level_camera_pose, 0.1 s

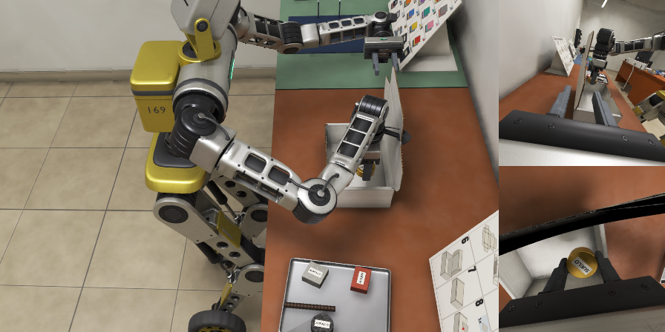R 226 1113 985, 0 100 0, -7 0 -100, 50. L 318 1020 1275, -7 9 -99, -100 1 7, 40. Base. Camera 1221, -6 74 67, 100 7 0
R557778496500600500493500400050 L579755569493509401400501507040 B500500500

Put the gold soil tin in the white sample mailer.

R558785500500600500493500400041
